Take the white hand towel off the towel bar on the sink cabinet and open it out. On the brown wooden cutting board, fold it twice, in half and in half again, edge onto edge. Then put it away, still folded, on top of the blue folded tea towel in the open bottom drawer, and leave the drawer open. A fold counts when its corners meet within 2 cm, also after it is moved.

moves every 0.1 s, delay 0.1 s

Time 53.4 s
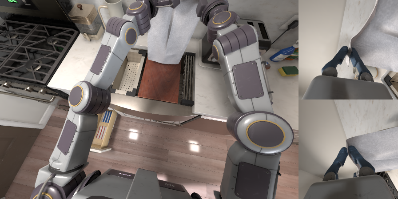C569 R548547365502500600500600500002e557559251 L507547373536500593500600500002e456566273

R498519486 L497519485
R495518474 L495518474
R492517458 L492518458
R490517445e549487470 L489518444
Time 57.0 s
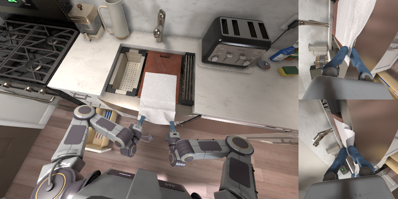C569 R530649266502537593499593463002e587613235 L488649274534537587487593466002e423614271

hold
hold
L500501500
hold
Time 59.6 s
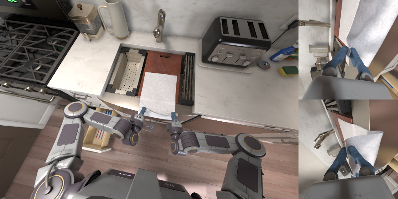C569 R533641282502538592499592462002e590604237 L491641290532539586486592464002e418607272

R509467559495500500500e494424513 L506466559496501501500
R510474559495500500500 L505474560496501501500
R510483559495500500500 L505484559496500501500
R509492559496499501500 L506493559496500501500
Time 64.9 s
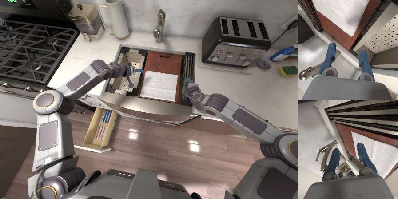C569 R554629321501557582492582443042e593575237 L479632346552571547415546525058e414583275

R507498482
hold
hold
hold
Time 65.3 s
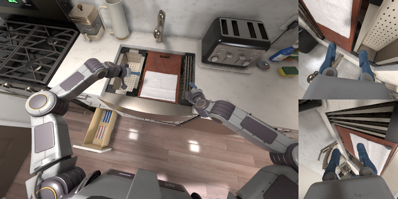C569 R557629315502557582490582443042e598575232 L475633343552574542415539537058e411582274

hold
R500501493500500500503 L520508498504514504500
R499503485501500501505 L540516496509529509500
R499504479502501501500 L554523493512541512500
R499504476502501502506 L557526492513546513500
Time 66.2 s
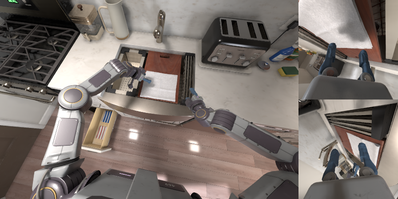C569 R556630305501555584488583446049e601576227 L496644340558579519453513587058e433583279

R497504476502501502500 L513523497510535510500
R498504476502501502500 L507522498
R498505476e508509486 L503521499
R498505476502501502503 L501521500
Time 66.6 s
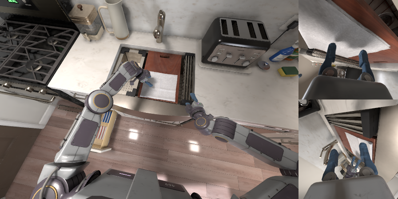C569 R555631297501553585485584448053e604578223 L501651339554584506487501599058e450588278

R498504476 L500517501501500500500
R498504476502501502500 L500513500
R498504476502501501500 L500509500
R498504477502501502500 L500507500
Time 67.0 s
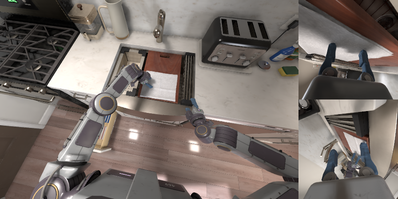C569 R555632291501552586484585449056e606580218 L501655339554584506488500599058e453592277

R498503482
R499502489501501501503
R500500496501501500503
R500500499
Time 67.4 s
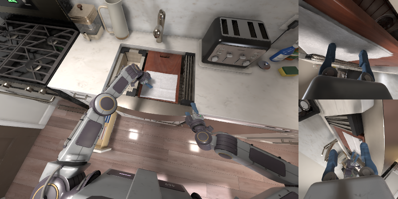C569 R554633285501550587482585451059e608583213 L501656339554584507488500599058e453593277

R500500499500500500500
hold
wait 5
R500501499
hold
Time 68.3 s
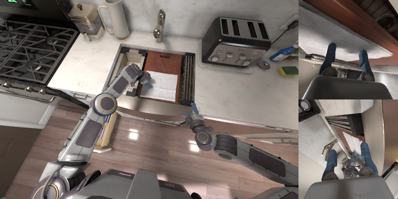C569 R554633285502550587482585451059e608583213 L501656339554584507488500599058e453593277

hold
hold
hold
L496508490499491500500e476492505
L494506478499484500500e449487509
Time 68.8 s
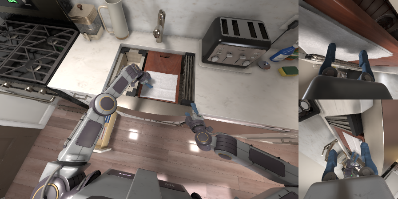C569 R554633284502550587482585451059e608583213 L501656339554584507488500599058e453593277

L490505462499478501500
L488504448499477502500
R499501496 L488503444499476502500
L490503448500475501500
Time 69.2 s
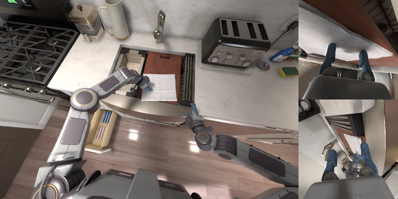C568 R554633285501550587482585451059e608583213 L499656332553583517469500595058e435588279

L493503454499474500500
L495503457499474500500
L497503460499474500500e489507497
L498503463500474500500
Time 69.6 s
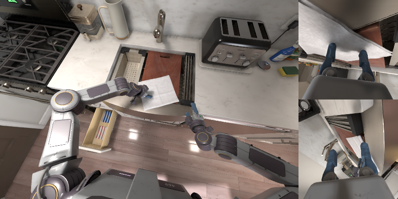C569 R554633285501550587482585451059e608583213 L496656318546584530445500583058e422588277

L500504465500474500500
L501505467499474500500
L503506469499474500500
L504506471499473500500
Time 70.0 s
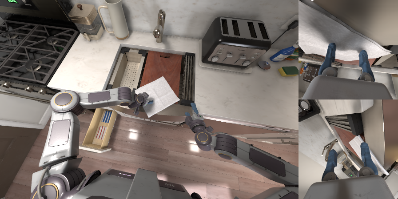C569 R554633285502550587482585451059e608583213 L496656308535584542424499565058e422590277

L506503475499473499500
L507503477500474500500
L509503479500474500500e551495502
L510502480500474500500e555491499
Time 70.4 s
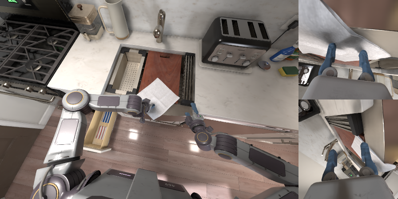C569 R554633285502550587482585451059e608583213 L497656301525584549411500545058e432590279

L511502483500473500500e557488496
L511502485500473500500e557486492
L512502488500473500500e556483488
L513502490500473500500e553482484
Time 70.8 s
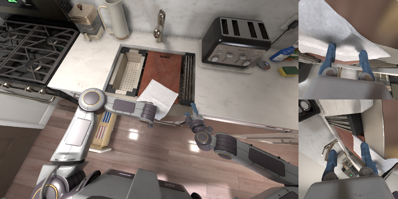C569 R554633285502550587482585451059e608583213 L500657295509584554401500516058e449587278

L514502493500473500500e551483481
L514502494500474500500e547486479
L511502496500481500500e535491483
hold
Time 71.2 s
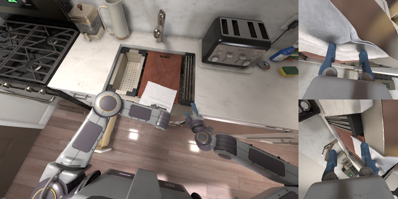C569 R554633285502550587482585451059e608583214 L504657292494584554401500488058e464581273

hold
hold
hold
hold
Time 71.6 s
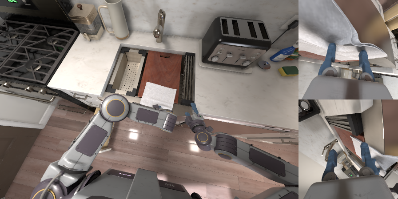C569 R554633285502550587482585451059e608583214 L506656292489584554402500479058e469580270

L504502499500495500500e508499495
L508502499500492500500e516497490
L512502499500488500500e522496485
L514502499500488500500e525496482
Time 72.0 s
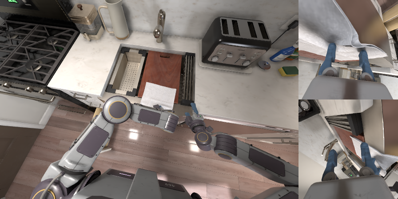C569 R554633285502550587482585451059e608583213 L507657291486584553403500474058e471580269

L511502500e519498486
L507501500500495499500e512498491
L503495500e505491495
L501488500e502485496
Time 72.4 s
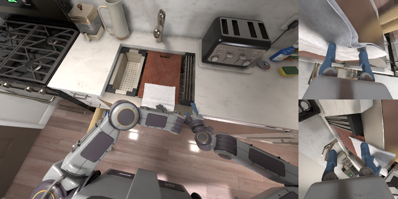C569 R554633285502550587482585451059e608583213 L510657291481584552406500466058e477578265

L500479500500499500500e501475494
L499472501501499498500e497470495
L495472503506500489500e484463501
L488474506513501479500e468461509
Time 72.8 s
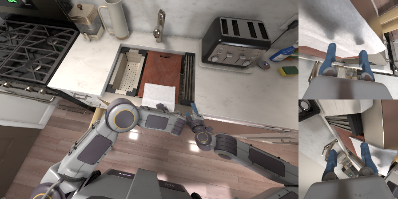C569 R554633284502550587482585451059e608583213 L510651292482584552406502465058e478572263

L475477510518502470500e452464517
L461478513520503465500
L445480516520503463500
L435482516519504463500
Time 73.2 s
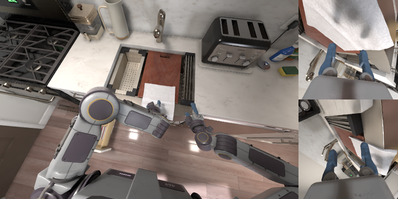C569 R554633284501550587482585451059e608583213 L503643295507574567411535471058e466562267

L442486512515503471500
L456491508511501480500
L470495505507500487500
L478498505505500491500
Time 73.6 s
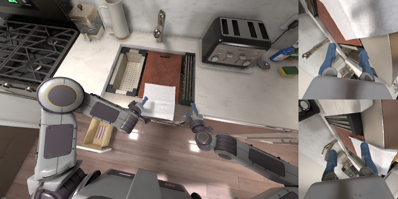C569 R554633284501550587482585451059e608583213 L486639299530557576426564481058e443558273

L480498505504500493500
L481500504503501494500e459497494
L482499503503501493500e464493491
L484499503503501493500e479493492
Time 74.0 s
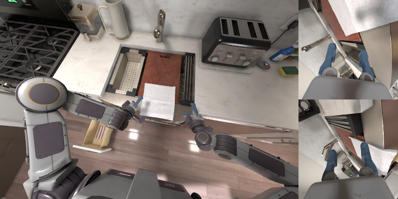C569 R554633284501550587482585451059e608583213 L480639301534552578430570483058e430559273

L482495505504500493500e497494496
L482494506505500493500e509502503
L481491508506500493500e514511508
L484492508e512514507
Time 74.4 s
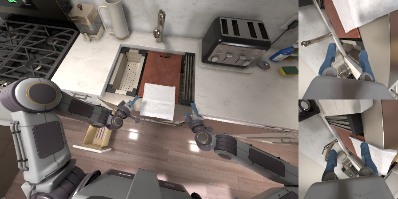C569 R554633284502550587482585451059e608583213 L475639301538548579436575485058e425557271

L490493507504500497500
hold
hold
hold
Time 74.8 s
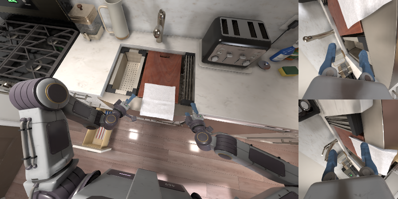C569 R554633285502550587482585451059e608583213 L471637303539543581439578488058e428559273

hold
B499499500
B490498501
B475496501
B460493502
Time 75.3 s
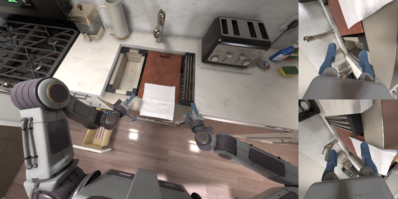C568 R554633285502550587482585451059e608583213 L471637304540542582439578489058e428560273

B452492502
B453492503
B464494502
B481497501
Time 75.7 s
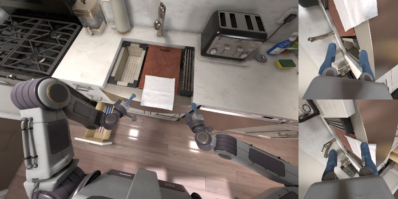C569 R554633284502550587482585451059e608583214 L471637303540543581439578489058e428560273

hold
hold
hold
hold
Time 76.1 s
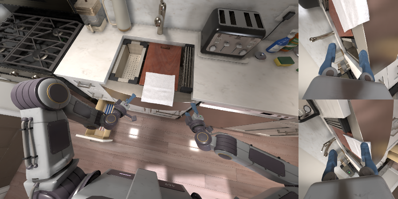C569 R554633285502550587482585451059e608583213 L471637303540542581439578489058e428560273

hold
hold
R491504502501499499500 L507503498500499497500
R483507504503499498500 L513505495499497494500
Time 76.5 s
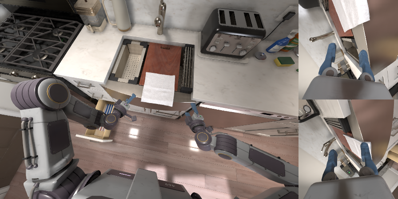C569 R554633285502550587482585451059e608583213 L471637303540542581439578489058e428560273

R475511505504498498500 L519507493499496491500
R469512505504498498500 L521508493499496490500
R470514504504498498500e450470573 L526513488497497489500e499559514
R474514505505498496500e422451588 L526512489497496488500e458590503
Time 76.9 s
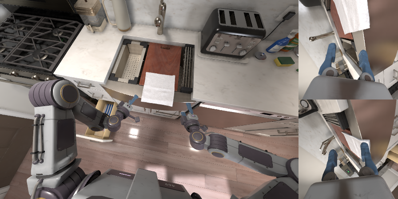C569 R548636286501548588484587453059e605585221 L476638301540540582445583486058e432567276

R481513507506498495500e404445585 L521511492498495488500e434611489
R486510508507499494500e406460564 L515507498500494489500e437611473
R482512509507499494500e415480544 L512508501501492488500e457605463
R474517509508498494500e421498534 L513513500500491485500e479595456
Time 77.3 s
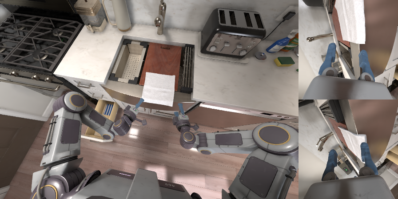C569 R539640287500543590489590457059e582571245 L485642297542539582457588481058e420595276

R471523509509497494500e426512527 L514519498499489481500e496583456
R474527507510496493500e430521521 L513523498498489479500e505565460
R480528506510496494500 L510525498499490479500e507549466
R488528505510497496500 L506526500501493484500e504535472
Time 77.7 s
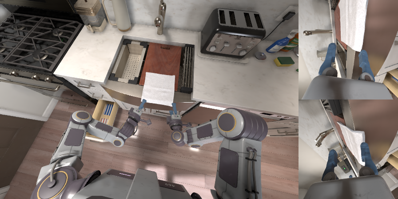C569 R532647291500535594496594465059e558572255 L489647297540533586475594476058e416622264

R494529505509498498500 L504528502504497490500e501526475
R498529505509500499500 L502529505506499494500e499520478
R500526505507500500500 L502527506507500496500e499516481
Le500511487
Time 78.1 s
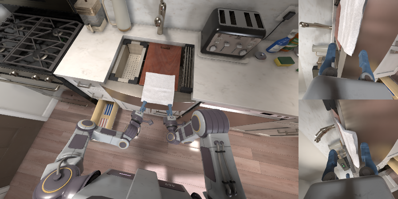C569 R529655292499525597500597475059e544582258 L491655298538525589490597477058e416631256

hold
R500504500 L501504500
hold
R500501500
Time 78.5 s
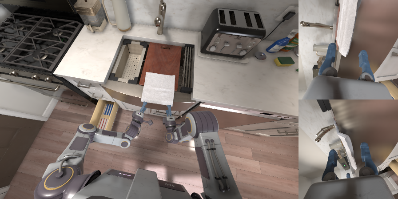C569 R529660293499521598500598479059e542587258 L491660299539521590492598481058e417634252

hold
hold
hold
R500499501
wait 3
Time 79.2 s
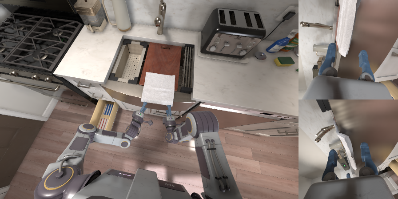C569 R529660293499521598500598479059e542587258 L491660299539521590492598481058e417634252

hold
R502500509500500500497 L501500509
R503500517 L503500517500500500497
R505500523 L504500524
R505500524500500500496 L505499524
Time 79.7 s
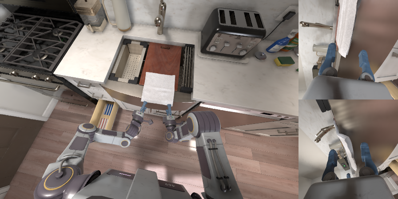C569 R530660295499521598500598479058e544587258 L491660301539521590492598481058e417634253

R504500519 L504500519
R503500514500500500486 L503499514500500500486
R502500509499500500500 L501500509498500501500
R501499505497500500477 L501499504497500501476
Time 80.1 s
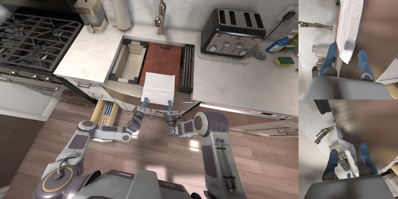C569 R531660302499521598500598479050e550588258 L493660307539521590492598481051e417632256

R500498502496500500500 L500498502496500502500
R500497500495500500480 L500497500496500502479
R500496500495500500500 L500496500496500502500
R500496500495500500477 L500496500495500502478
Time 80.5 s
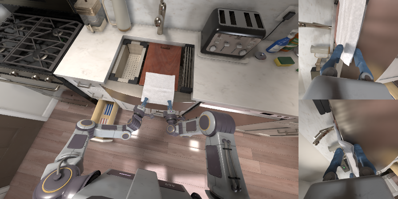C569 R531659303499524597500597476023e555587257 L493659308538524589490597478022e417630257

R500497500495499500500 L500496500495500502500
R500497500496499500500 L499497500496500502500
R500498500497499500500 L500498500497500501500
R500499500498500500500 L500500500
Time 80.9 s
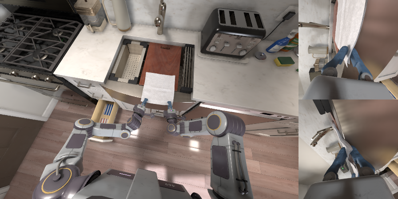C569 R531658303499529596500596471002e561585256 L493658308538529588488596473002e416629258

L500500500
hold
hold
hold
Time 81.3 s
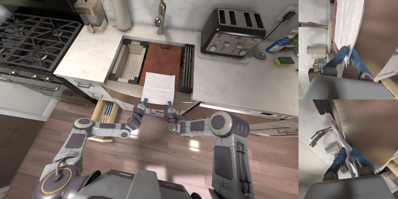C569 R531658303499531595500595469002e563585256 L493658308538531587488595472002e415628258

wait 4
R501491507498500500500 L501492508498500501500
R501483514496500500500e533492490 L503483515496500502500
R503475522495500500500e543491484 L504475524495500502500
R504471527494499500500e543492481 L505470530495500502500
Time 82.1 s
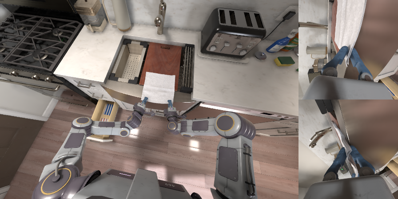C569 R531656305500533594500594467002e567584255 L493656310537534586487594469002e415627260

R505468533494499500500 L506468539495501502500
R506468534493500500500 L505468539494500503500e498489507
R507471537493500500500 L504471543493500503500
R508475540493500500500 L505475547493500503500
